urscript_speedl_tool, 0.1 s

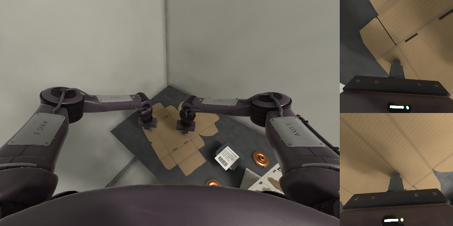R 97 697 356, 0 100 0, 99 0 -11, 0. L -137 697 384, 0 100 1, 99 0 -11, 0. Base. Head 0 53. Camera 712, 0 80 60, 100 0 0

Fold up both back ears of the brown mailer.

speedl(in_tool([0.086, 0.003, 0.000, 0.00, -0.02, -0.74]), a=5) # right
rq_move(254) # right
speedl(in_tool([-0.088, 0.002, 0.000, 0.00, -0.01, -0.71]), a=5) # left
rq_move(254) # left
set_base([0.000, 0.000, 0.00])
set_head([0.00, 0.00])
